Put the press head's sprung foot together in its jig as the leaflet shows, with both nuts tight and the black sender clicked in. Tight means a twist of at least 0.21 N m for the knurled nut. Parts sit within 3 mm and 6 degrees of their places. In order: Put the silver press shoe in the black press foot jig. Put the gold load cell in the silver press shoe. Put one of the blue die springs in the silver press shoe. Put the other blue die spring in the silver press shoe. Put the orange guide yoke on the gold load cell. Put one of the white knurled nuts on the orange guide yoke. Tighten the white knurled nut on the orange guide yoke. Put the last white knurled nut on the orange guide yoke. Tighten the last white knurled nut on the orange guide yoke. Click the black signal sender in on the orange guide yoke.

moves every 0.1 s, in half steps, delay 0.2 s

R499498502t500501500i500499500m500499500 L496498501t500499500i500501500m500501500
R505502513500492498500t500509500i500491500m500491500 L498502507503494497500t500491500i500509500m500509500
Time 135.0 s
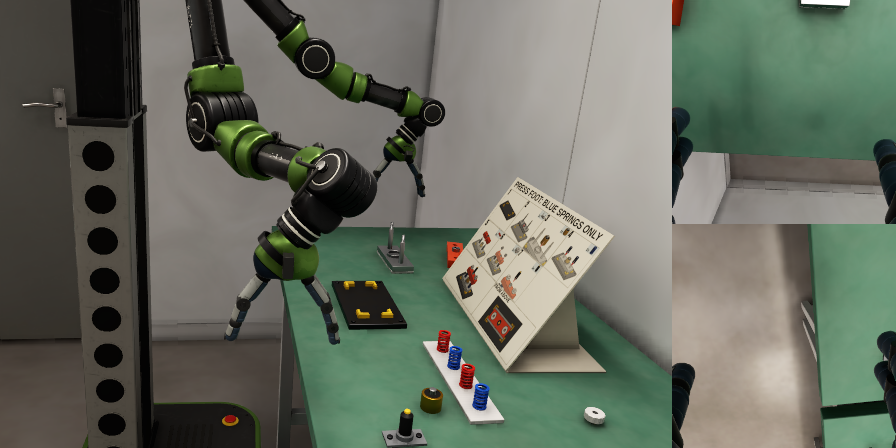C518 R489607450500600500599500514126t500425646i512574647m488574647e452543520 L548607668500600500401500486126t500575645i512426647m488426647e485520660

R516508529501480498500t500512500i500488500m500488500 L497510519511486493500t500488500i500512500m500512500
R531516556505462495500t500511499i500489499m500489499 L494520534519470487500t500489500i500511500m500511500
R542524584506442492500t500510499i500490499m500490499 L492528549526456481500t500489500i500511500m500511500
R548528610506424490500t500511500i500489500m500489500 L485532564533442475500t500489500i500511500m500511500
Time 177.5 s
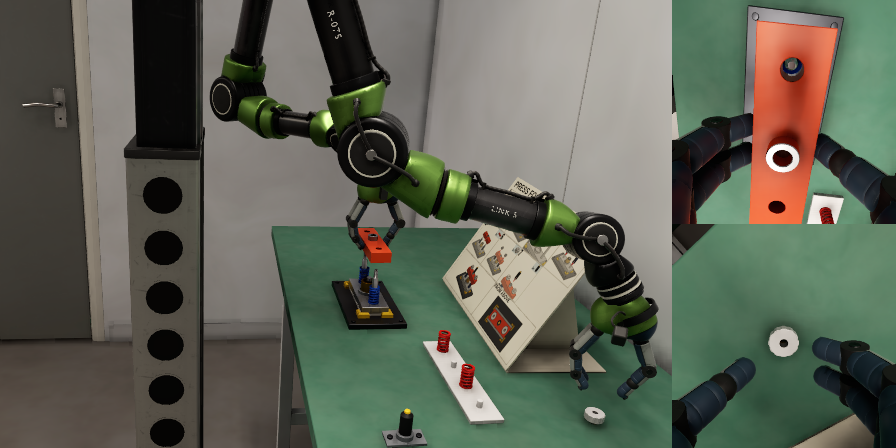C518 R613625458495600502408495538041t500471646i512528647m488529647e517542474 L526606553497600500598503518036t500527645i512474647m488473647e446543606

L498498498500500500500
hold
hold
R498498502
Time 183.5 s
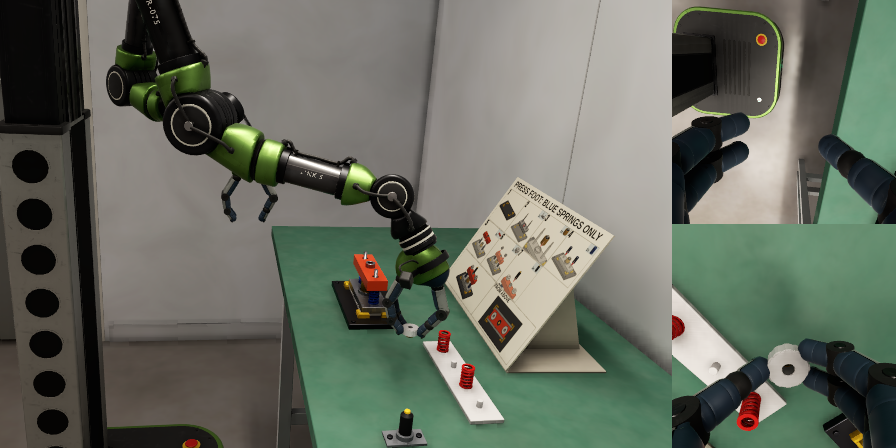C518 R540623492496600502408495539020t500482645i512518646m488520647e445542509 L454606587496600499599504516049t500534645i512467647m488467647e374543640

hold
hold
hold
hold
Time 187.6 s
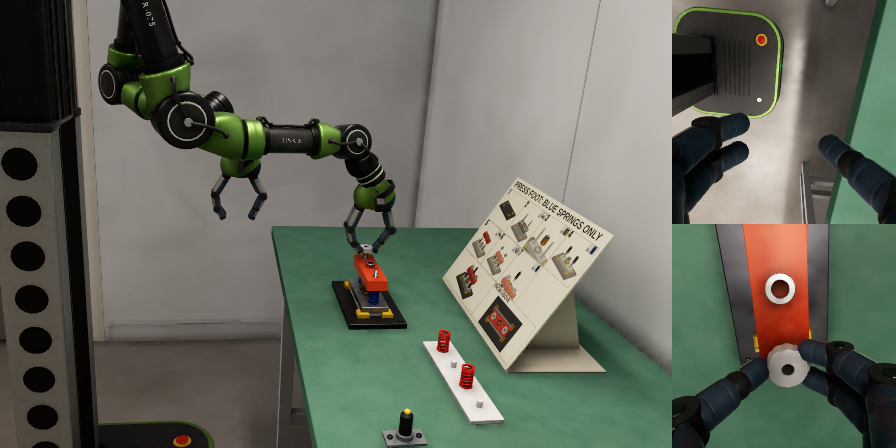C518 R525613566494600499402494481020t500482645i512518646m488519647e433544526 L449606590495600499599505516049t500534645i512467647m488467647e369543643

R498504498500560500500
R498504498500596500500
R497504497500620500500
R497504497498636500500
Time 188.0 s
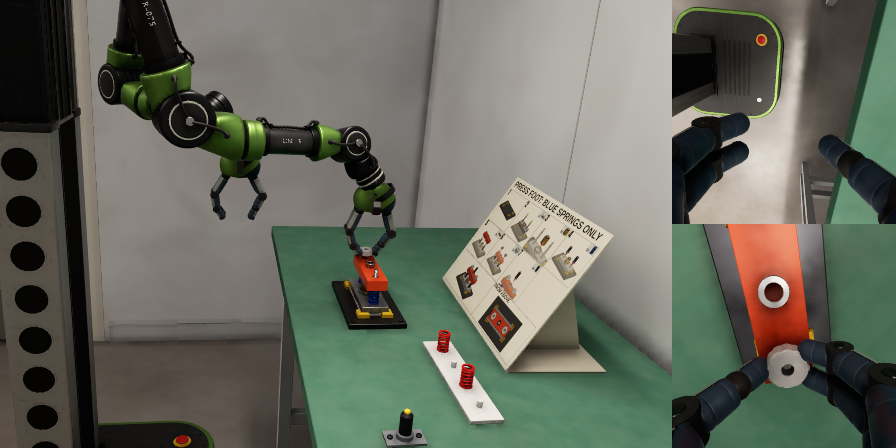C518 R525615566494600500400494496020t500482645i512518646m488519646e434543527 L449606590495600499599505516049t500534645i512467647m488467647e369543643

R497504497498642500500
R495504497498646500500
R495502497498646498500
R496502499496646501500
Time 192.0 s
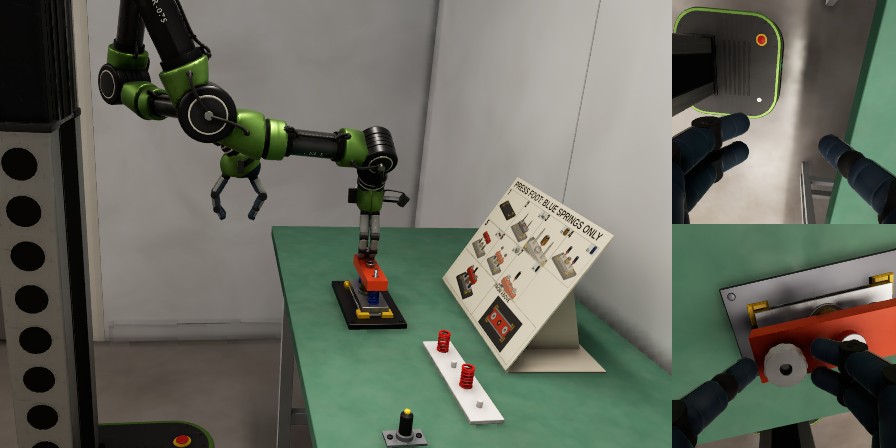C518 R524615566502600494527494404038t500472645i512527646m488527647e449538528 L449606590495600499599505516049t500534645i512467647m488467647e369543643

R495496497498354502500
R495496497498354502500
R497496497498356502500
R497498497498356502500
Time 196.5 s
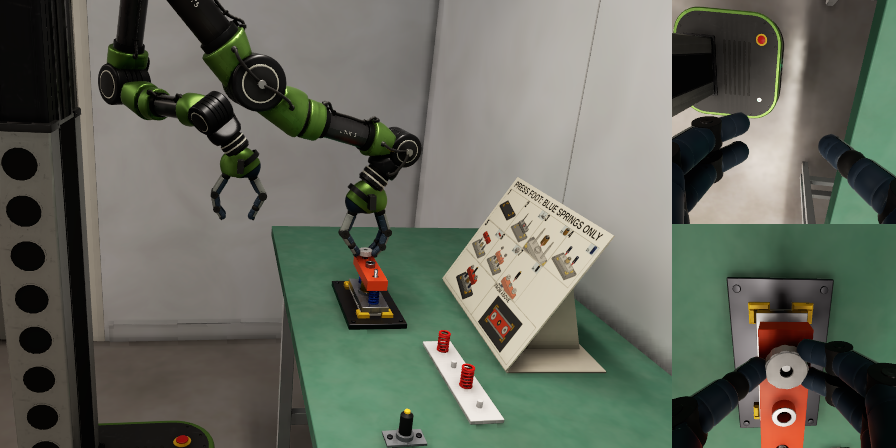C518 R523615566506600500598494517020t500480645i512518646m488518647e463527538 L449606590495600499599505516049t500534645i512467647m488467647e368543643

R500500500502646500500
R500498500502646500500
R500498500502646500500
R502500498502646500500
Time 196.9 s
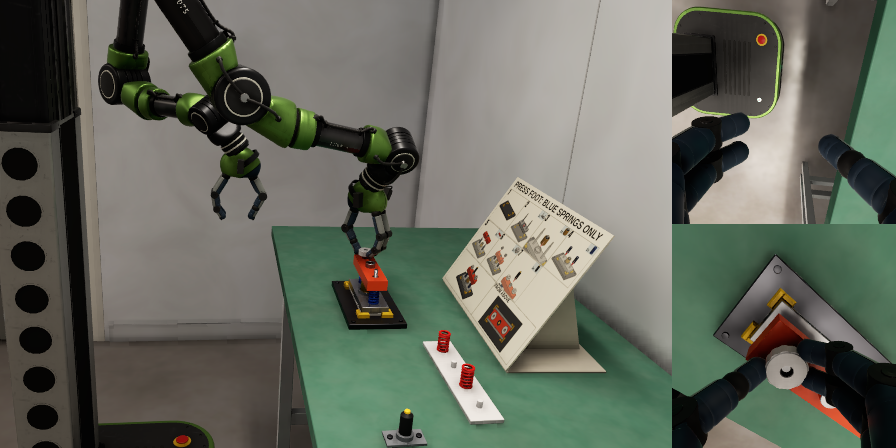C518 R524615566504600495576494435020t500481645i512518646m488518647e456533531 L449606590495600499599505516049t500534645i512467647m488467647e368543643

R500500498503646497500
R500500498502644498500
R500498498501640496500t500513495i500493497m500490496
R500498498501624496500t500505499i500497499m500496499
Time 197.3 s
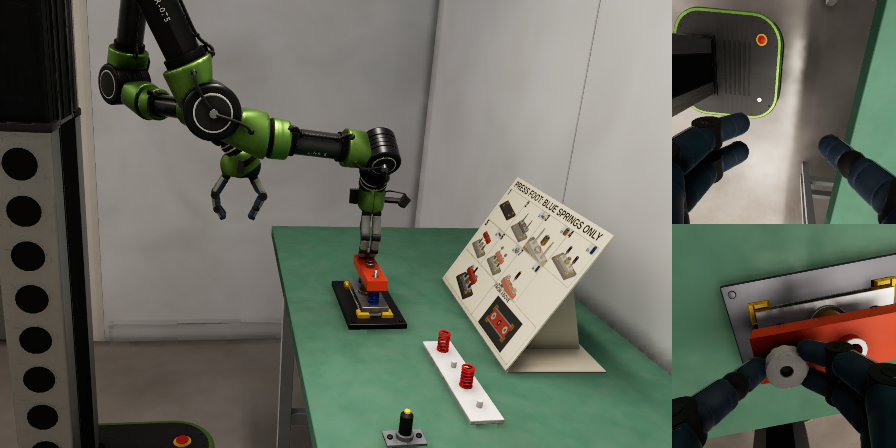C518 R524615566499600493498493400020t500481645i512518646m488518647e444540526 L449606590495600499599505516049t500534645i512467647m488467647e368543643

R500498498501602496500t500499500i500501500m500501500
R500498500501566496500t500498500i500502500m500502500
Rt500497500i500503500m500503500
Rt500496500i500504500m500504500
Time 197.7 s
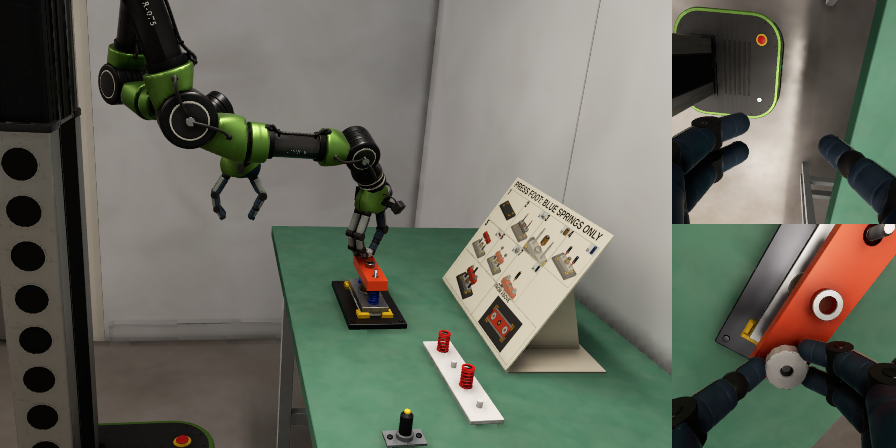C518 R524615566495600496429494430022t500479645i512518646m488519647e435543525 L449606590495600499599505516049t500534645i512467647m488467647e369543643

Rt500495500i500506500m500507499
Rt500496500m500505499
Rt500497500i500504500m500503500
R498498498500498500500
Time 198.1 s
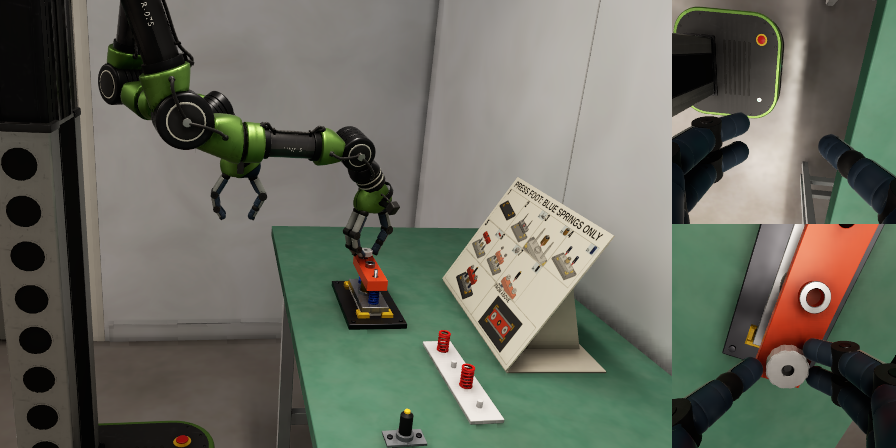C518 R524615566496600497420495441031t500475645i512523646m488524647e434544525 L449606590495600499599505516049t500534645i512467647m488467647e369543642

R496498499500474500500
R496498499500444500500
R496498501500408502500
R498498500500384502500
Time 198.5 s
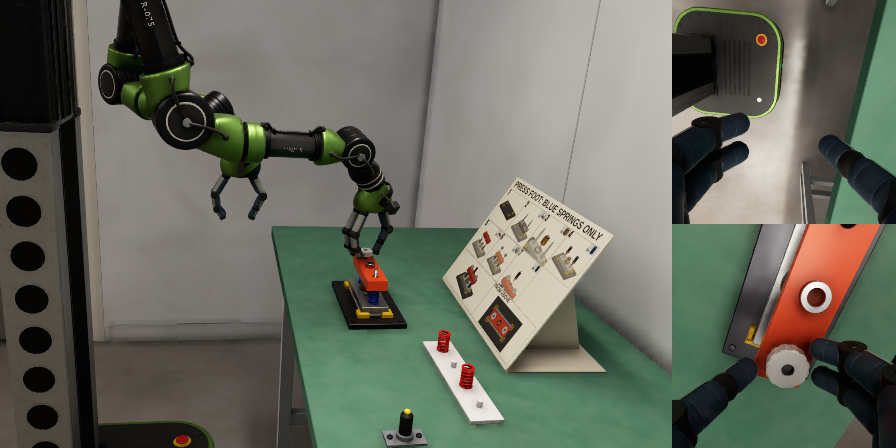C518 R524615566496600496422495438038t500472645i512527646m488527647e434544525 L449606590495600499599505516049t500534645i512467647m488467647e369543643

R498496500502368502500
R498496500502360500500
R498496500502356500500
R496496501502354502500
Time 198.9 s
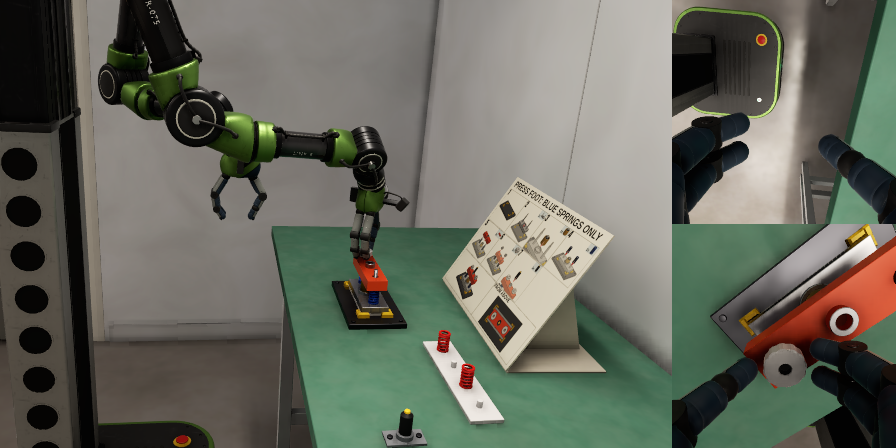C518 R524615566498600494475493403038t500472645i512527646m488527647e440542525 L449606590495600499599505516049t500534645i512467647m488467647e368543643

R496496499500354502500
R496498499500356502500
R497498497498356502500
R497496497498356502500
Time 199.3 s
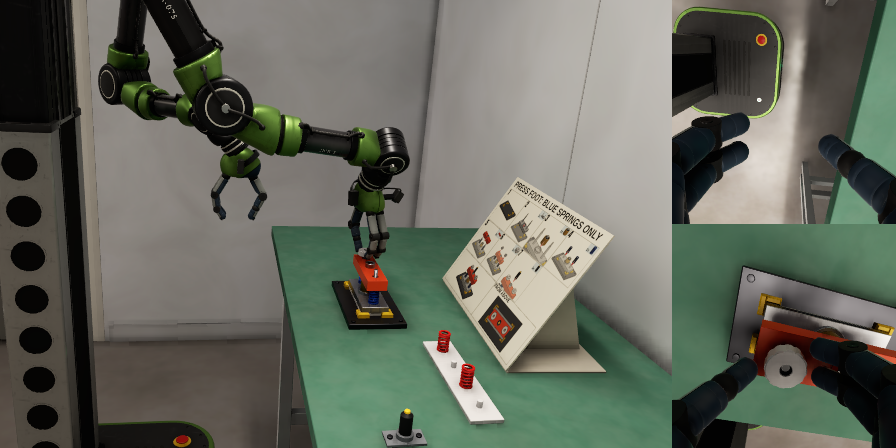C518 R524615566504600496559494419038t500472645i512527646m488527647e452536529 L449606590495600499599505516049t500534645i512467647m488467647e369543643

R497496497498356502500
R495498497498356502500
R497498497496356501500
R497496497496354501500
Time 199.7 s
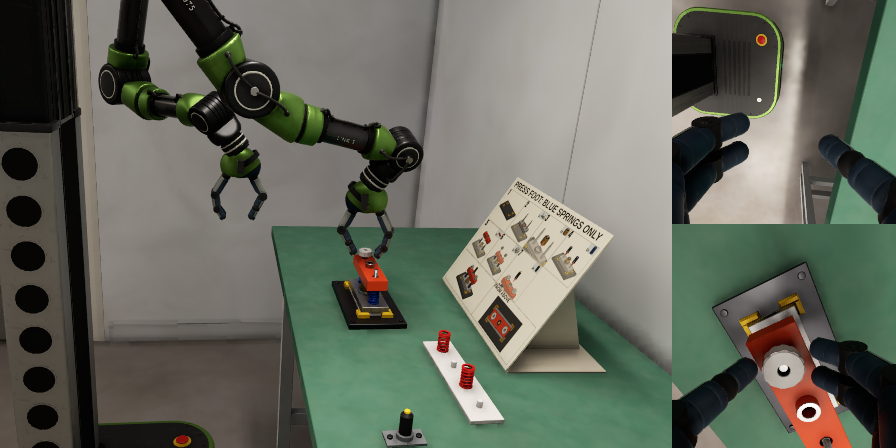C518 R524615566506600501600494494038t500472645i512527646m488527647e462529535 L449606590495600499599505516049t500534645i512467647m488467647e368543643

R499498496496354499500
R499498496498354498500
R499498496498356498500
R501498496498356498500
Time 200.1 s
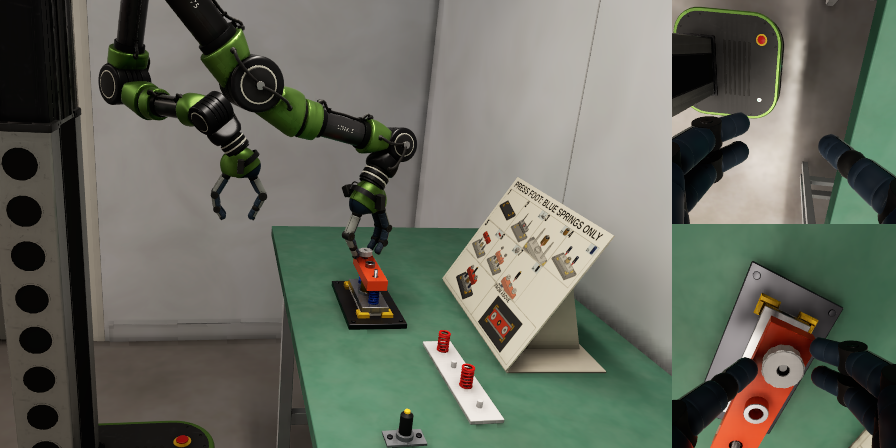C518 R524615566503600505567494574038t500472645i512527646m488527647e461528540 L449606590495600499599505516049t500534645i512467647m488467647e368543643

R502498498498356498500
R502498498499354496500
R500498500499354496500
R500500498499354496500
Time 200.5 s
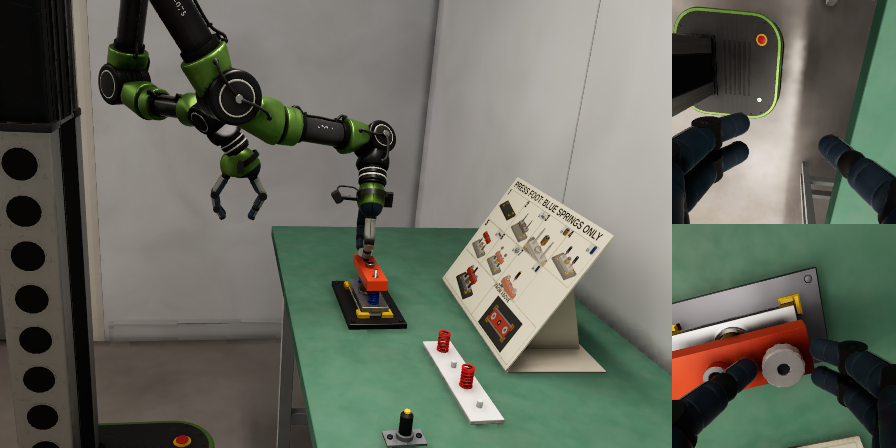C518 R524615566498600506486494599038t500472645i512527646m488527647e450535539 L449606590495600499599505516049t500534645i512467647m488467647e368543643

R502500500501358496500
R502500500502360498500t500501500i500499500m500498500
R502500502501374496500t500505500i500496500m500495500
R502500500503392495500m500495500
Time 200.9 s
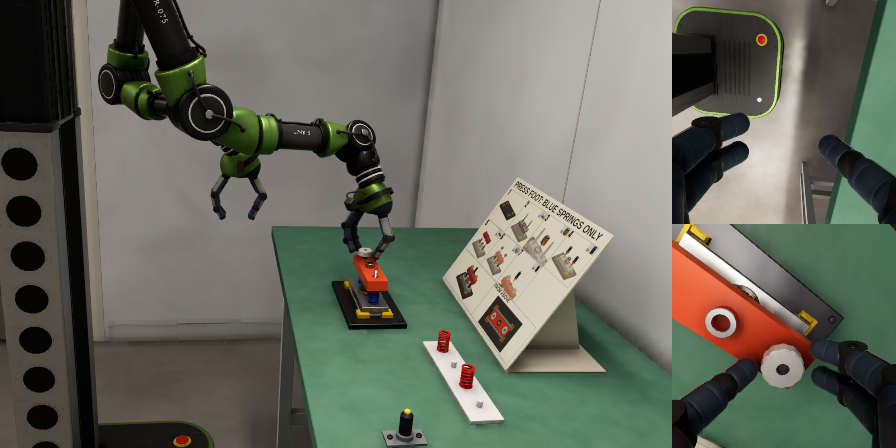C518 R524615566494600502415493552038t500472645i512527646m488527647e438541532 L449606590495600499599505516049t500534645i512467647m488467647e368543643

R502500500503428495500t500505500i500496500m500495500
R502498500503462497500t500505500i500496500m500495500
Rt500505500i500496500m500495500
Rt500505500i500496500m500495500
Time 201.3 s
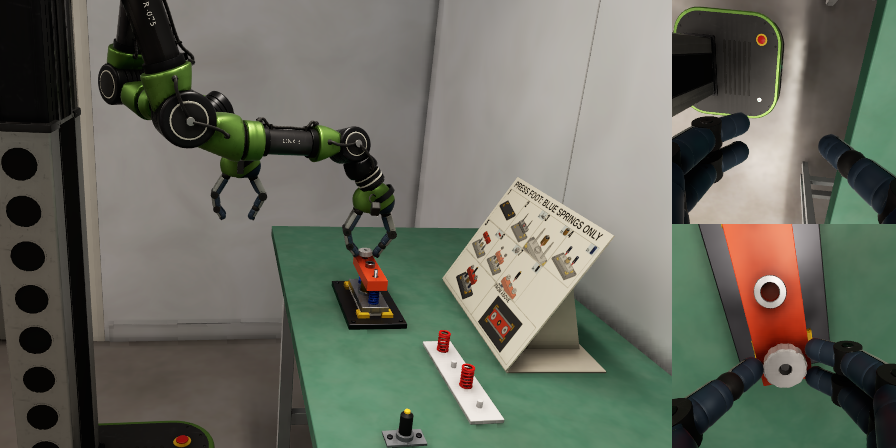C518 R524615566494600499401494487029t500477645i512523646m488522647e433544527 L449606590495600499599505516049t500534645i512467647m488467647e369543642

Rt500501500i500499500m500499500
Rt500506498i500495499m500494498
R498498498500522500500t500512495i500491497m500490496
R498500498500550500500t500515493i500488496m500487495
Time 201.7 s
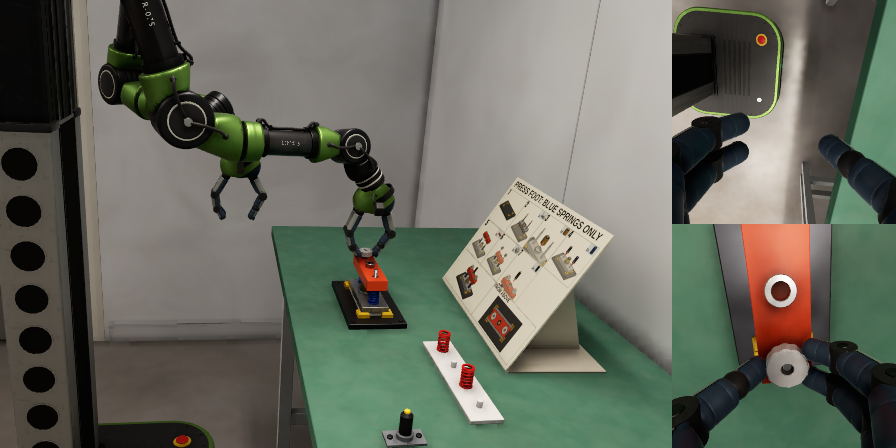C518 R524615566495600499402495481023t500480646i512521647m488519647e433544526 L449606590495600499599505516049t500534645i512467647m488467647e369543643

R498498498498586500500
R496498499498612500500t500515494i500488496
R498498498498630498500m500488496
R498498498498640498500
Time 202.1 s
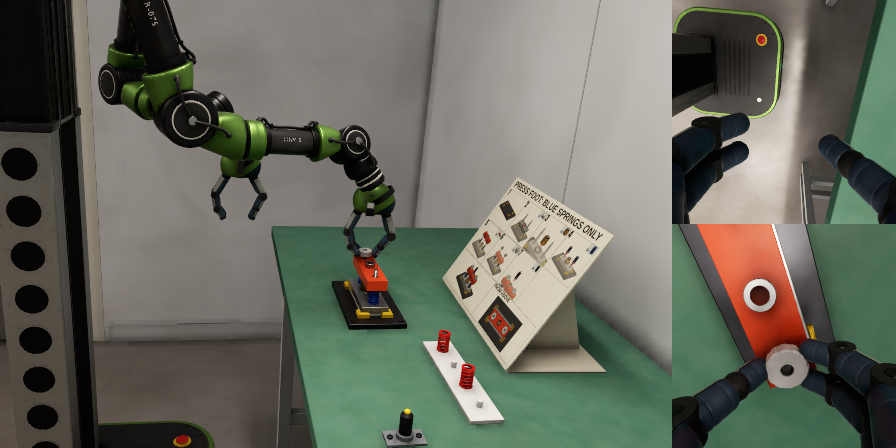C518 R524616566494600501401494515020t500482644i512519646m488517646e434543528 L449606590495600499599505516049t500534645i512467647m488467647e369543643

R496498499498644498500
R496498499498646500500
R496498499498646500500
R496498501498646500500
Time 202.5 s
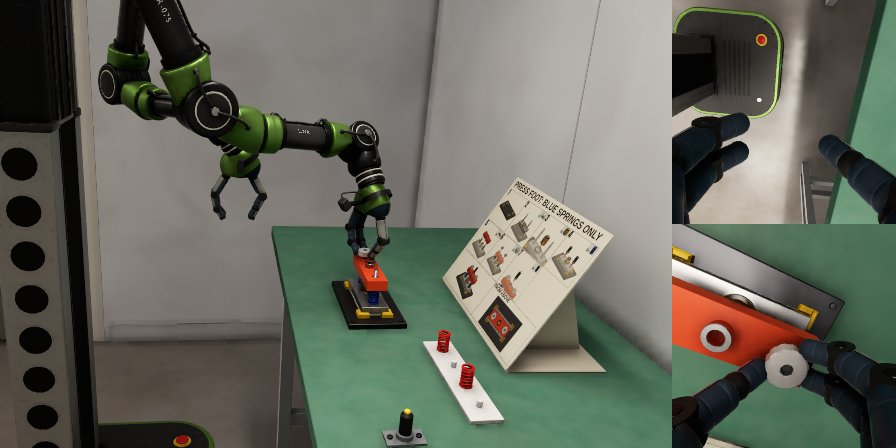C518 R524616565497600505446494584020t500482645i512519646m488517646e442540534 L449606590495600499599505516049t500534645i512467647m488467647e369543643

R496498501498644500500
R497496503498644502500
R497498503500644502500
R497498503500646502500
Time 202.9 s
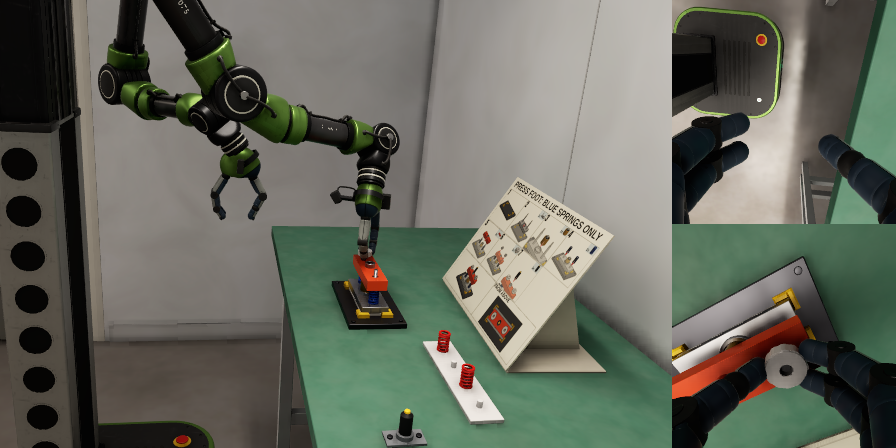C518 R524616565503600505530494595019t500481645i512519646m488517646e454532540 L449606590495600499599505516049t500534645i512467647m488467647e369543643

R498498502500646502500
R499498504502646502500
R498496502502646502500
R499498504502646502500
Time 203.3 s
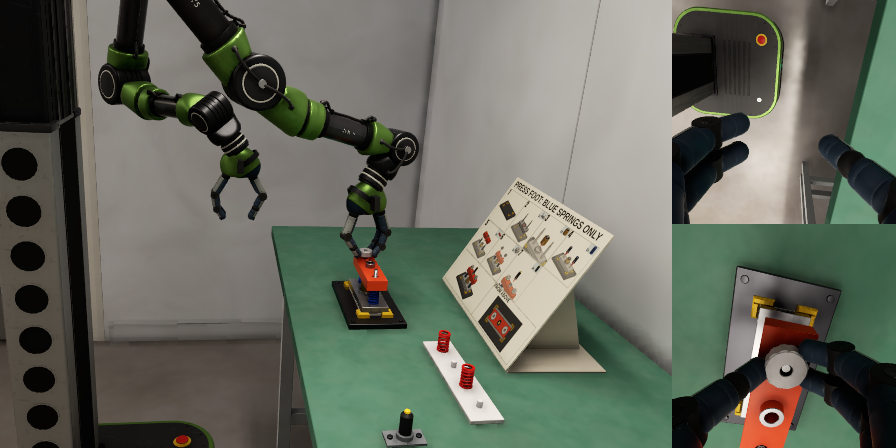C518 R524616565506600501593494537019t500481645i512519646m488517646e463527540 L449606590495600499599505516049t500534645i512467647m488467647e368543643

R501498504502646502500
R500498502502644500500
R500498502504644499500
R500498502503644497500
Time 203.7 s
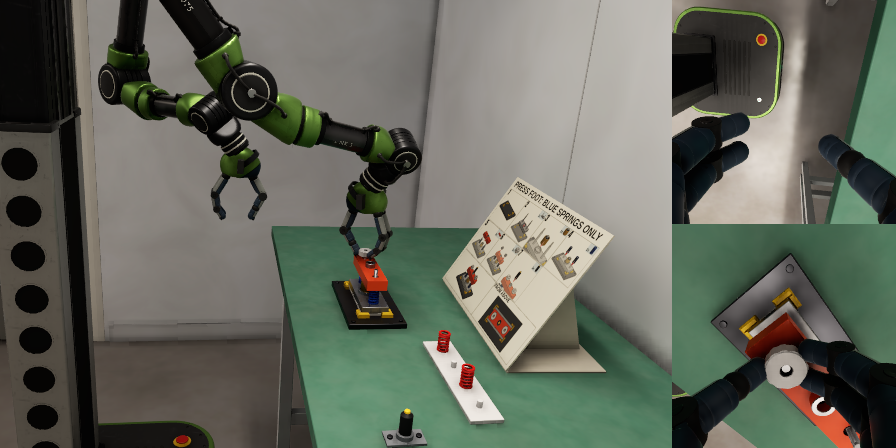C518 R524616566504600496587494451020t500481645i512519646m488517646e460530533 L449606590495600499599505516049t500534645i512467647m488467647e368543643

R502498502502646498500
R502498500502646498500
R502498500502644498500
R500498498502640498500
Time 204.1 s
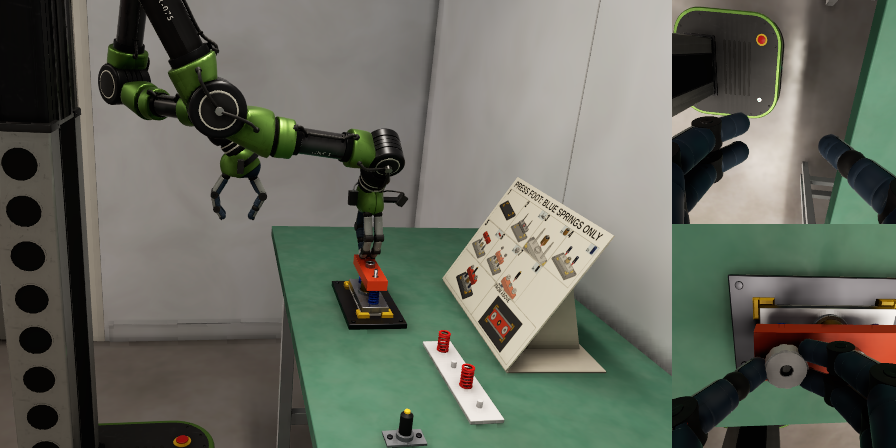C518 R524616566500600493517494402020t500481645i512519646m488517646e448538527 L449606590495600499599505516049t500534645i512467647m488467647e368543643

R500498498502628498500t500508497i500495498m500494498
R500498498502612498500t500499500i500499500m500499500
R500498500501580496500t500498500i500501500m500501500
R500498500499544496500t500498500i500503500m500503500
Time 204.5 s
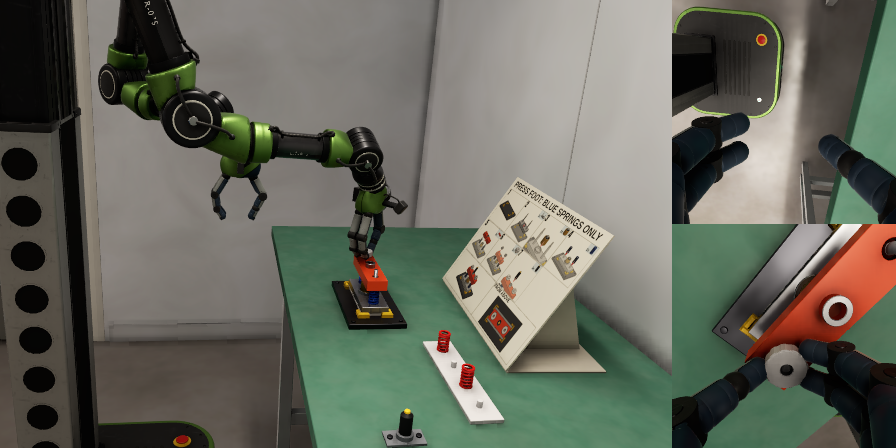C518 R524616566495600496439494421020t500481645i512519646m488517646e437543525 L449606590495600499599505516049t500534645i512467647m488467647e368543643

R500498500500518498500t500497500i500504500m500504500
Rt500494500i500506500m500508500
hold
hold
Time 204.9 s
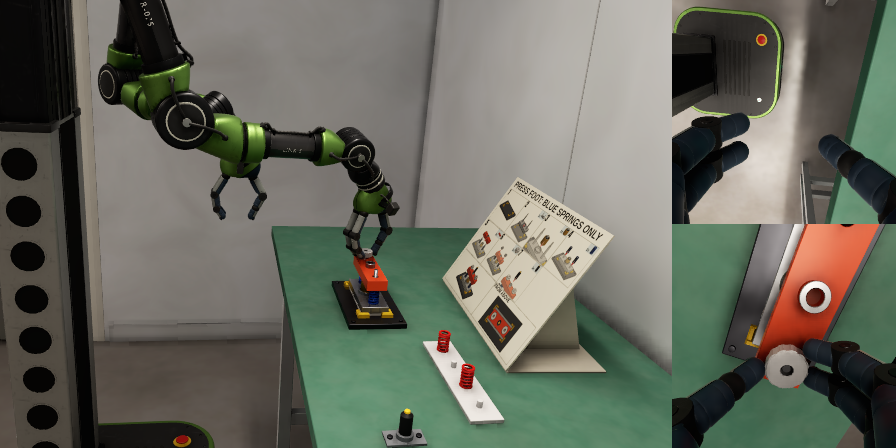C518 R524615566496600497419495441028t500477645i512523646m488521647e434544525 L449606590495600499599505516049t500534645i512467647m488467647e369543643

hold
R496498499500470500500t500499501
R496498499500438500500
R496498499500402500500
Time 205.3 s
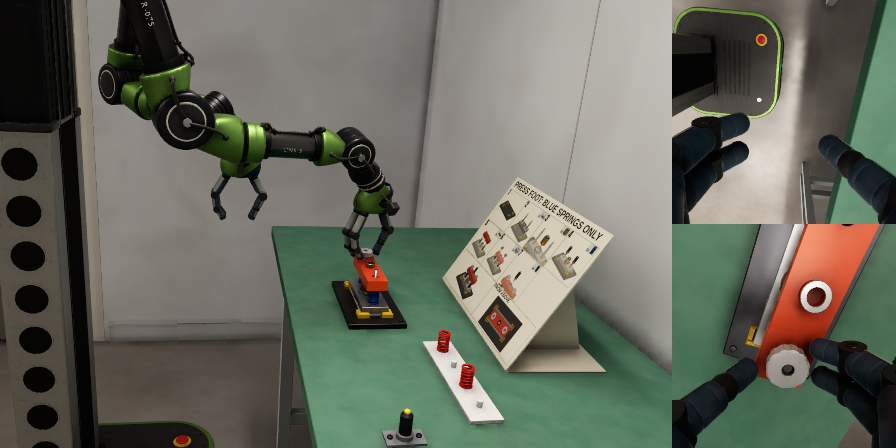C518 R524616566496600497420495441037t500473645i512526646m488527647e434544525 L449606590495600499599505516049t500534645i512467647m488467647e369543643

R496498501500380500500
R498496502500366500500
R498496500502360502500
R498496500502356502500
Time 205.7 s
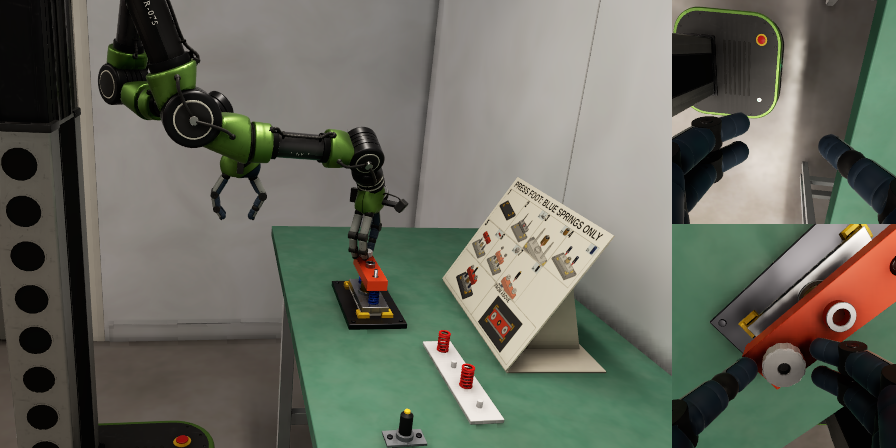C518 R524616566499600494477494403038t500472646i512527646m488527647e440542525 L449606590495600499599505516049t500534645i512467647m488467647e368543643

R496496499502354502500
R496496499500354502500
R496496499498356502500
R495496497498356502500
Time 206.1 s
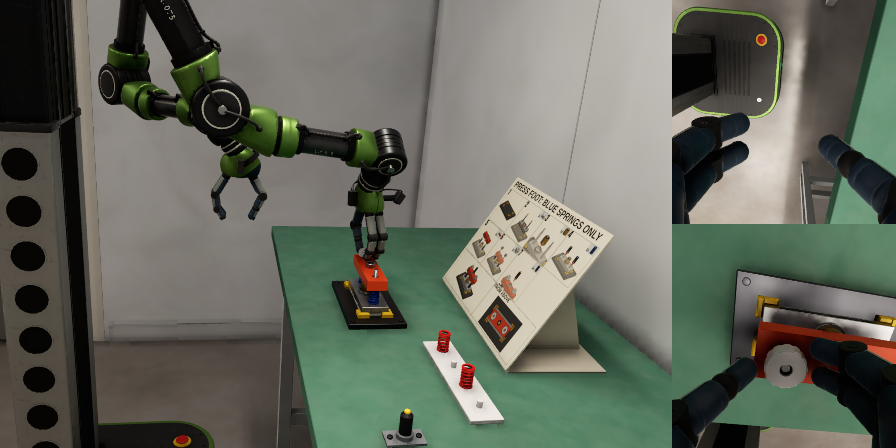C518 R524615566504600496561494421038t500472646i512527646m488527647e452536529 L449606590495600499599505516049t500534645i512467647m488467647e369543643

R495498497498356502500
R497498497498356502500
R497498497498356502500
R497496497496356501500
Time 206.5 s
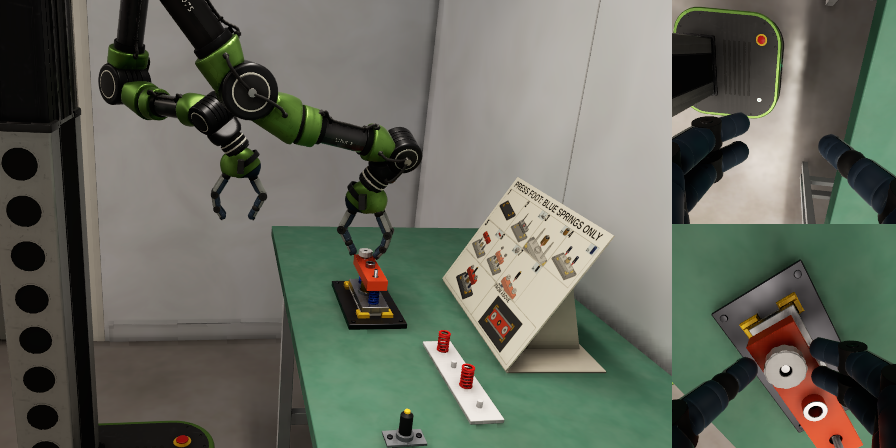C518 R524615566506600500599494486038t500472646i512527646m488527647e460530534 L449606590495600499599505516049t500534645i512467647m488467647e368543643

R497496497496354501500
R499496496496354499500
R499498496498354498500
R499500496498356498500
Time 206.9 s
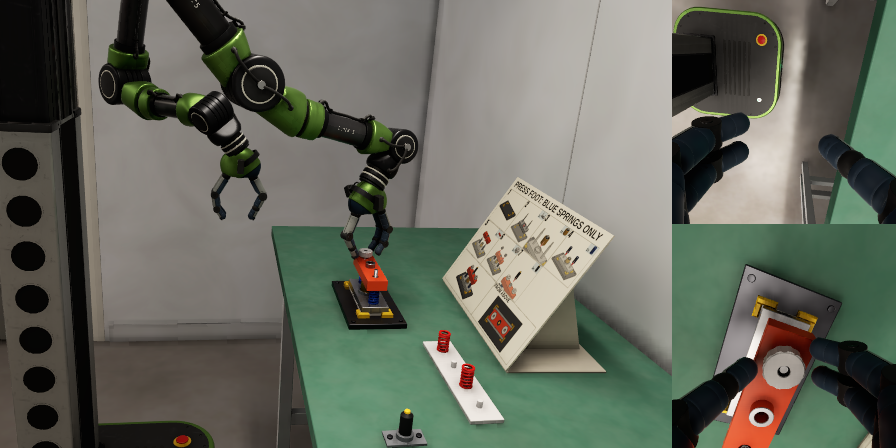C518 R524615566504600505574494567038t500472646i512527646m488527647e462527540 L449606590495600499599505516049t500534645i512467647m488467647e368543643

R501498496498356498500
R502498498498356498500
R502498498500354498500
R500500498499354496500
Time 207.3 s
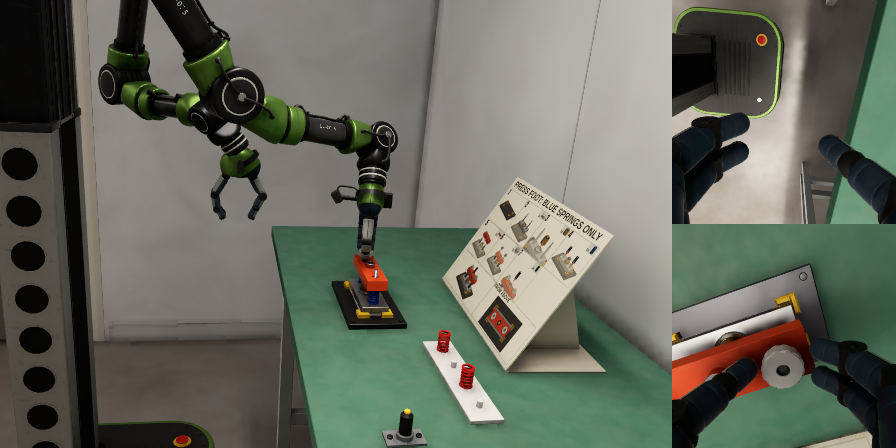C518 R524615566498600506495494600038t500472646i512527646m488527647e453533540 L449606590495600499599505516049t500534645i512467647m488467647e368543643

R500500498501354496500
R500500500501358496500
R502500500501362496500t500503500i500499501m500497500
R502500500501376496500t500506500i500496501m500495500
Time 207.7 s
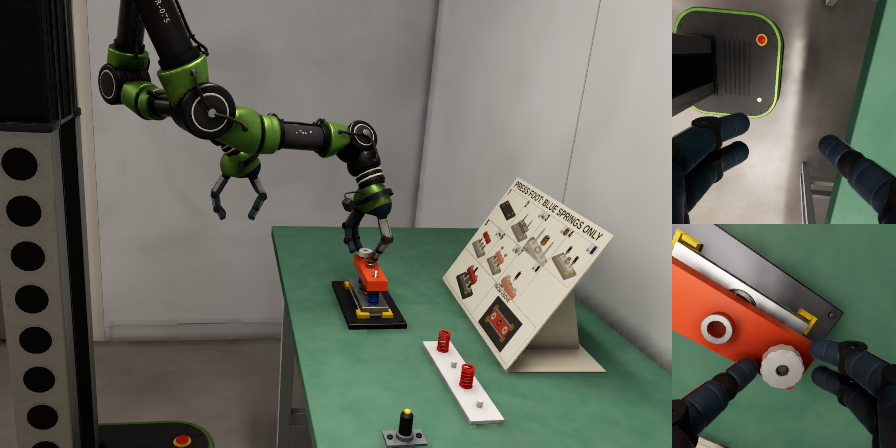C518 R524615566494600503419493558038t500472646i512527646m488527647e441540533 L449606590495600499599505516049t500534645i512467647m488467647e368543643

R502500500501396496500m500495500
R502498500503430495500t500506500i500494500m500495500
Rt500506500i500494500m500495500
R500498500502488500500t500506500i500494500m500495500
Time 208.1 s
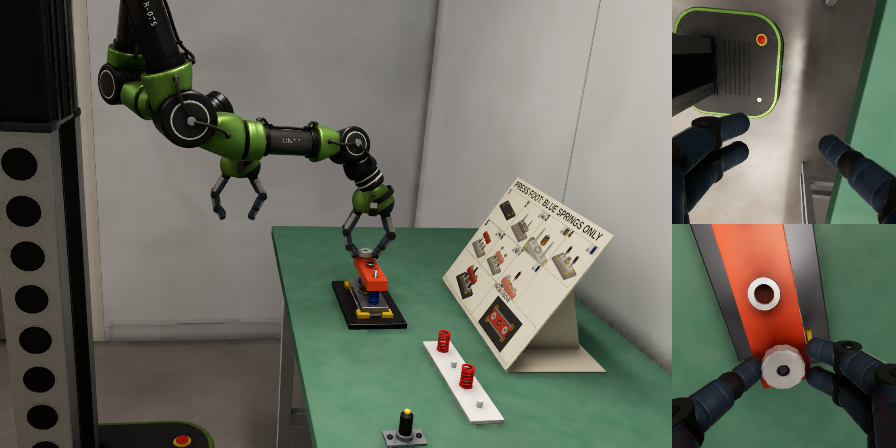C518 R524616566494600498401494490029t500477646i512523647m488523647e434543528 L449606590495600499599505516049t500534645i512467647m488467647e368543642

Rt500501500i500494500m500495500
Rt500503499i500498499m500498499
R498500500500502500500t500510496i500493497m500493497
R498500498500524500500t500516494i500489496m500489496
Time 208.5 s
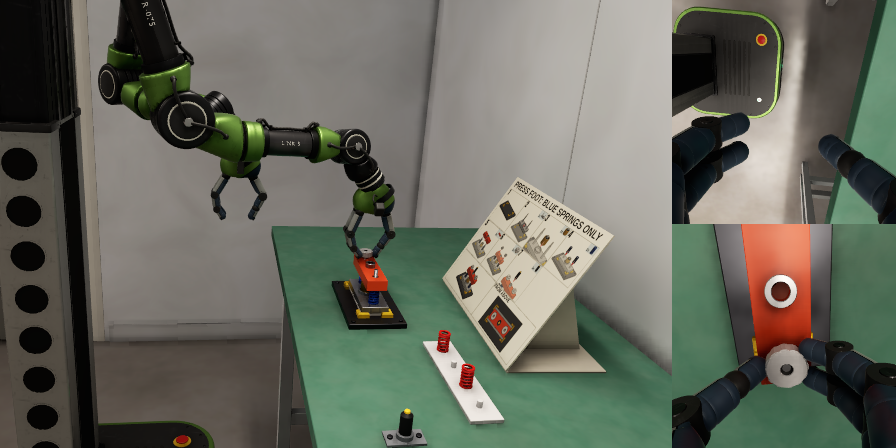C518 R524615566495600499402495481022t500480646i512519648m488520647e433544527 L449606590495600499599505516049t500534645i512467647m488467647e369543643

R498500498500554500500t500518492i500487495m500487495
R496498499500588500500t500517493
R496498499500614500500m500488496
R496498499498632498500
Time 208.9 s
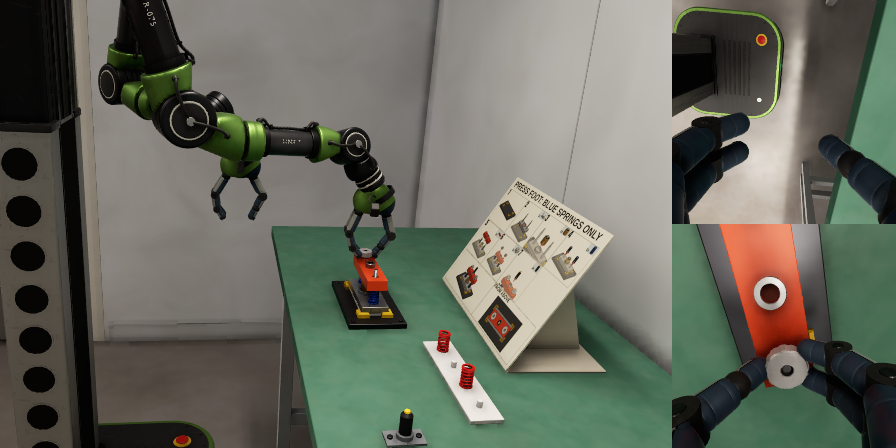C518 R524616566494600500400494500019t500482645i512518647m488518646e434544527 L449606590495600499599505516049t500534645i512467647m488467647e369543643

R496498499498642498500
R496498499498646498500
R496498501498646500500
R496498501498646500500
